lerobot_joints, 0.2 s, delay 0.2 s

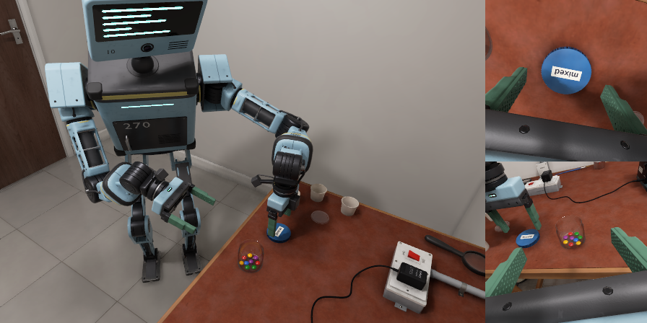R joints 61 -9 -30 101 -149 60 -17, 577 123 136, 54 78 -31, 82 -57 0, 110. L joints 95 49 -55 86 71 -102 74, 572 360 54, 0 0 -100, -69 72 0, 97. Torso joints 330. Camera 1217 58 740, -80 22 -56, 24 97 4
{"right_j1.pos": 60.8, "right_j2.pos": -8.5, "right_j3.pos": -30.0, "right_j4.pos": 101.0, "right_j5.pos": -149.4, "right_j6.pos": 60.0, "right_j7.pos": -17.2, "right_grip.pos": 100, "left_j1.pos": 94.8, "left_j2.pos": 48.8, "left_j3.pos": -54.8, "left_j4.pos": 86.3, "left_j5.pos": 70.9, "left_j6.pos": -102.0, "left_j7.pos": 73.8, "left_grip.pos": 88, "t1.pos": 329.8}

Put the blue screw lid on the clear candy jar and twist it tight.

{"right_j1.pos": 60.8, "right_j2.pos": -8.5, "right_j3.pos": -29.9, "right_j4.pos": 101.0, "right_j5.pos": -149.4, "right_j6.pos": 60.0, "right_j7.pos": -17.2, "right_grip.pos": 100, "left_j1.pos": 92.3, "left_j2.pos": 48.5, "left_j3.pos": -55.3, "left_j4.pos": 85.5, "left_j5.pos": 69.4, "left_j6.pos": -99.1, "left_j7.pos": 73.0, "left_grip.pos": 88, "t1.pos": 329.8}
